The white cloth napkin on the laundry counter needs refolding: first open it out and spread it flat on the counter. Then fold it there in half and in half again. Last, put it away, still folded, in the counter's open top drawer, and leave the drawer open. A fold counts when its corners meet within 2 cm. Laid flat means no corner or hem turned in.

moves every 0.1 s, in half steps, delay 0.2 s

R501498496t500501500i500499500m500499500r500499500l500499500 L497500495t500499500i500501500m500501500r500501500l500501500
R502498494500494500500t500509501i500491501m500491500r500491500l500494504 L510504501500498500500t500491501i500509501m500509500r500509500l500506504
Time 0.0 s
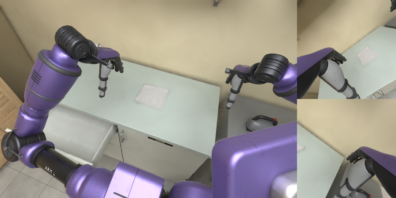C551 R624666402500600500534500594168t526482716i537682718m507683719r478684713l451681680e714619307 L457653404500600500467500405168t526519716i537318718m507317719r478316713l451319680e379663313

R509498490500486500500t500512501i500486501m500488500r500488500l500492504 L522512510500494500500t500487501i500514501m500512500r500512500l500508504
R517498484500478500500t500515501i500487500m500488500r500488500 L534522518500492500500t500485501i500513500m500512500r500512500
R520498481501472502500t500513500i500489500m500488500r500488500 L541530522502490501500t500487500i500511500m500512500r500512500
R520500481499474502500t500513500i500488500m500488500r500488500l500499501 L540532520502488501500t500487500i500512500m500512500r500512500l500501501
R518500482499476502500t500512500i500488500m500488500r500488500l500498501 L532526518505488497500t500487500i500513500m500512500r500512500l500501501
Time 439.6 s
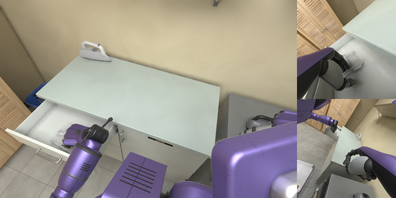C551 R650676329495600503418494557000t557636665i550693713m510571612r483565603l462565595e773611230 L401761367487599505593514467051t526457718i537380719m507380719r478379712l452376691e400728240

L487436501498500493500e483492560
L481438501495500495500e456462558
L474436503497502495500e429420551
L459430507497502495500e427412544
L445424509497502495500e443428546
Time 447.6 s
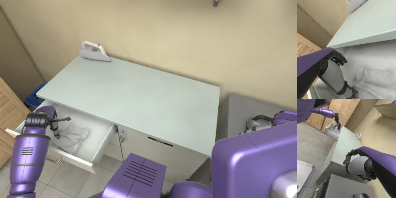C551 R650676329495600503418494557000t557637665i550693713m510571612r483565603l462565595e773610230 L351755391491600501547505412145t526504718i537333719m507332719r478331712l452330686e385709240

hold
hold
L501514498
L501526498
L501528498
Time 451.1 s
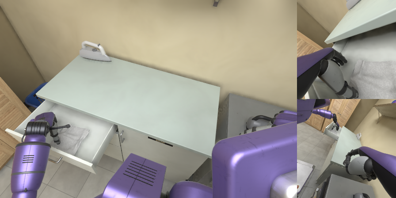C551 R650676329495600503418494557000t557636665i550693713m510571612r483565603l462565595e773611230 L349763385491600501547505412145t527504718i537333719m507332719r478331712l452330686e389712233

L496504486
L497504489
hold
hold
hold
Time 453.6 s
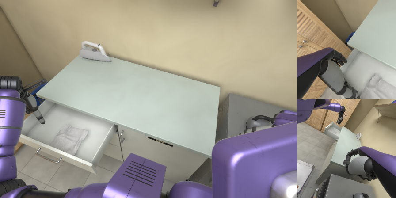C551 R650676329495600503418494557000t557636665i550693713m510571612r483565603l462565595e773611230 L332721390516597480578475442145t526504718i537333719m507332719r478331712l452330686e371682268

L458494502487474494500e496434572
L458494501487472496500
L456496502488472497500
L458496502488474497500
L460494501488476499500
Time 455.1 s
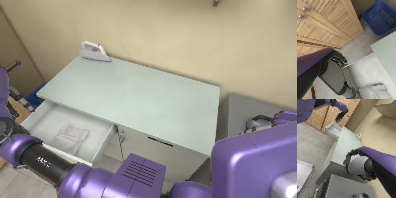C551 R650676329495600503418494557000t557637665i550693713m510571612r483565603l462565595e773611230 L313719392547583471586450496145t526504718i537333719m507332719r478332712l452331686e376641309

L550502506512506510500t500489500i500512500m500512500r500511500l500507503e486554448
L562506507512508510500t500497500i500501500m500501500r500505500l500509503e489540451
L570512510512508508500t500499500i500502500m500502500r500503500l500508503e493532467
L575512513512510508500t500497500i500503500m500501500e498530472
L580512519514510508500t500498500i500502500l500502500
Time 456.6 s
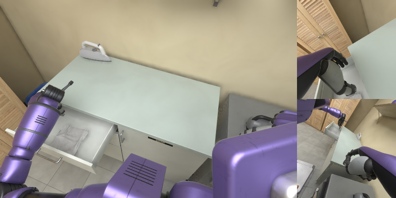C551 R650676329495600503418494557000t557636665i550693713m510571612r483565603l462565595e773611230 L348735408495599512596508473109t526486718i537350719m507349719r478349712l452346691e372684266

L501572502e501500517
L500562500e501498519
L500548500e500496521
L501538498e498492522
L499524496e498492522
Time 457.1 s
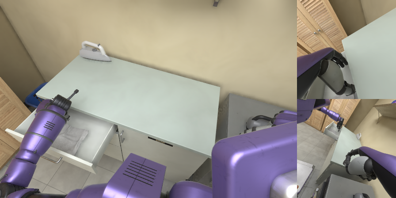C551 R650676329495600503418494557000t557637665i550693713m510571612r483565603l462565595e773611230 L349754410495599514596509473110t526486718i537350719m507349719r478349712l452346691e373688265

hold
hold
hold
hold
hold
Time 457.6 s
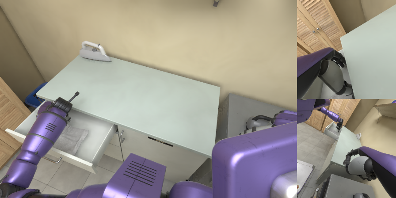C551 R650676329495600503418494557000t557636665i550693713m510571612r483565603l462565595e773610230 L349758410495599514596509473110t526486718i537350719m507349719r478349712l452346691e374688265

L501512496
L502522494
L500526492
L499518489
L495508488
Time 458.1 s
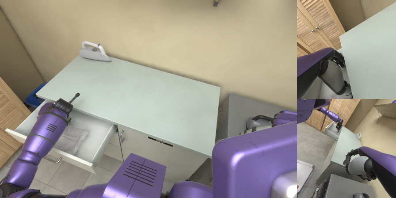C551 R650676329495600503418494557000t557636665i550693713m510571612r483565603l462565595e773611230 L349761410495599514596508473110t526486718i537350719m507349719r478349712l452346691e374689265

L493502488
L493502488
L493502488t499501500
L493502488
L493502490
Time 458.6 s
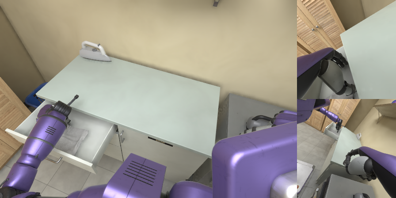C551 R650676329495600503418494557000t557636665i550693713m510571612r483565603l462565595e773611230 L348763407496599514596508473110t527486718i537350719m507349719r478349712l452346691e374691262

L494502492t498500500
hold
hold
Lt498499500
L502502499
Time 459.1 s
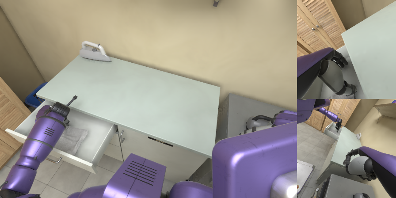C551 R650676329495600503418494557000t557636665i550693713m510571612r483565603l462565595e773611230 L346763406496599514596508473111t527487718i537350719m507349719r478349712l452346691e375691260

L507502504e493482531
L512500510
L519496512
L525494507t501500500
L528492498t502500500
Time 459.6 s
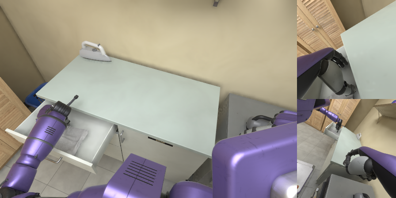C551 R650676329495600503418494557000t557636665i550693713m510571612r483565603l462565595e773611230 L348763407496599514596508473109t524486718i537350719m507349719r478349712l452346691e374690262

L526494489
L517498484t501501500
L504502485501502498500
hold
L499500496
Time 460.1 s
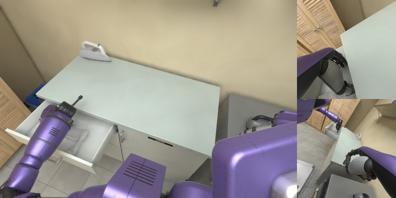C551 R650676329495600503418494557000t557636665i550693713m510571612r483565603l462565595e773611230 L354762406494599514596510473110t526486718i537350719m507349719r478349712l452346691e375691262

hold
hold
hold
hold
L497498495
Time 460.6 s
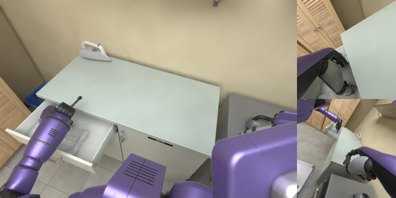C551 R650676329495600503418494557000t557636665i550693713m510571612r483565603l462565595e773611230 L354762405495599514596509473110t526486718i537350719m507349719r478349712l452346691e375692260

L496498491
L495500488e495486517
L495500488
L495500490
L495500490
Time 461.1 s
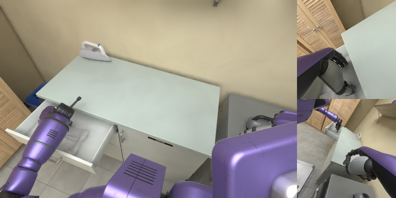C551 R650676329495600503418494557000t557636665i550693713m510571612r483565603l462565595e773610230 L353762404495599514596509473110t526486718i537350719m507349719r478349712l452346691e375692259

hold
L499498498
hold
hold
L500488500
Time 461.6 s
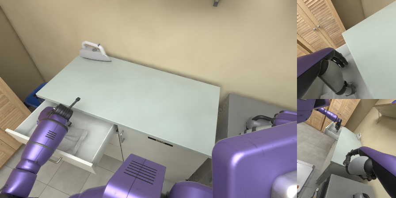C551 R650676329495600503418494557000t557636665i550693713m510571612r483565603l462565595e773610230 L352762403495599514596509473110t526486718i537350719m507349719r478349712l452346691e375692257

L496480499
L485480485
L475490472
L475506472
L483516480e497496510
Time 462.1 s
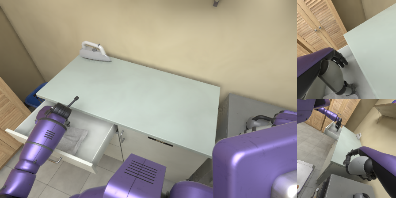C551 R650676329495600503418494557000t557636665i550693713m510571612r483565603l462565595e773610230 L349758401495599514596509473110t526486718i537350719m507349719r478349712l452346691e375692256

L490520491e494492519
L497518495
hold
L501502496
hold
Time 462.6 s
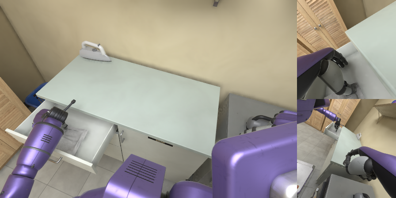C551 R650676329495600503418494557000t557636665i550693713m510571612r483565603l462565595e773611230 L346762398496599514596508472110t526486718i537350719m507349719r478349712l452346691e375693252

hold
L497502495
L494504492
L493504490
L493504490
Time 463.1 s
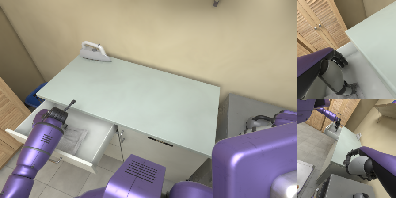C551 R650676329495600503418494557000t557636665i550693713m510571612r483565603l462565595e773611230 L346762397495599514596508473110t527486718i537350719m507349719r478349712l452346691e375693251

L493502490
L494502492
L495502495t499499500
Lt498499500
hold
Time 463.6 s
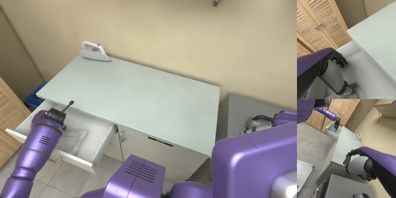C551 R650676329495600503418494557000t557636665i550693713m510571612r483565603l462565595e773611230 L344763396496599514596508473111t527487718i537350719m507349719r478349712l452346691e376694250

hold
L500484500
L500464500e490480528
L498448501
L489444501t501500500
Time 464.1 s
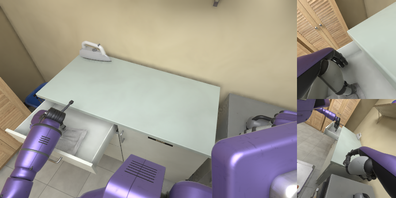C551 R650676329495600503418494557000t557637665i550693713m510571612r483565603l462565595e773611230 L344760396496599515596508473110t526486718i537350719m507349719r478349712l452346691e376694249

L473458501
L458476501
L456488500e490480528
L465490498
L480492496
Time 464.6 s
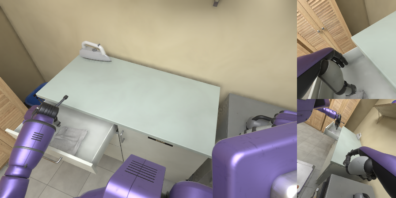C551 R650676329495600503418494557000t557636665i550693713m510571612r483565603l462565595e773611230 L337750396496599514596508472110t526486718i537350719m507349719r478349712l452346691e375692250

hold
hold
hold
hold
hold
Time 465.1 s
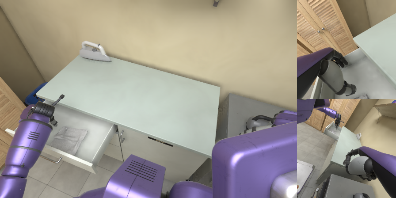C551 R650676329495600503418494557000t557636665i550693713m510571612r483565603l462565595e773611230 L334749396495599514596508473110t526486718i537350719m507349719r478349712l452346691e374690250

hold
hold
L500498500
L507500498
L519504491
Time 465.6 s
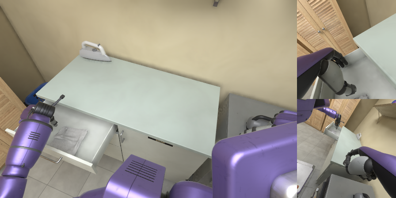C551 R650676329495600503418494557000t557636665i550693713m510571612r483565603l462565595e773611230 L334749396495599514596509473110t526486718i537350719m507349719r478349712l452346691e374690250

L532510484
L540514482
L538524484e497496512
L524538490
L510546495
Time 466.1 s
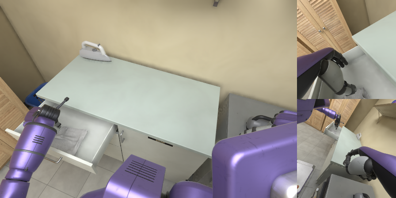C551 R650676329495600503418494557000t557636665i550693713m510571612r483565603l462565595e773610230 L341751393494599515596510473110t526486718i537350719m507349719r478349712l452346691e376693248

L503542497
L503532497
L502522499
L501514498e495492526
hold
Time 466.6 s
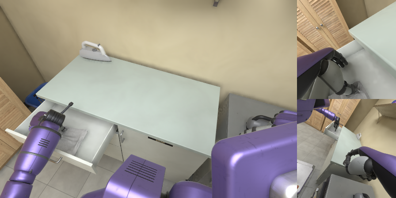C551 R650676329495600503418494557000t557636665i550693713m510571612r483565603l462565595e773611230 L344762392495599514596509473110t526486718i537350719m507349719r478349712l452346691e377695246

hold
hold
hold
L501506502t501501500
L505506505
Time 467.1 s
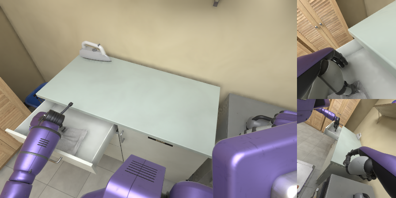C551 R650676329495600503418494557000t557636665i550693713m510571612r483565603l462565595e773611230 L344763392496599514596507472109t526485718i537350719m507349719r478349712l452346691e376694246

L508506509t501502500
L508504509
L506506508
L507506506
L503506503
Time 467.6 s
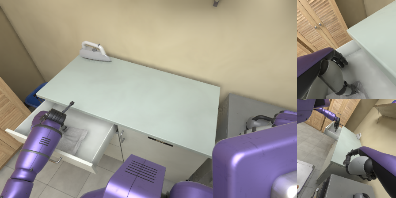C551 R650676329495600503418494557000t557636665i550693713m510571612r483565603l462565595e773611230 L345763395496599514596508472110t526486717i537350719m507349719r478349712l452346691e376694248

hold
hold
L501498498t502501501
L501492498
L503492505
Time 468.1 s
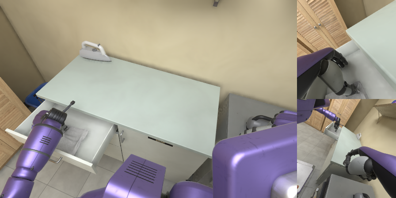C551 R650676329495600503418494557000t557636665i550693713m510571612r483565603l462565595e773611230 L346763395497599514596507472110t526487717i537350719m507349719r478349712l452346691e376694250

L505496510t500499500
L507498512t499499499e490482543
L506500514
L507498512
L509498513
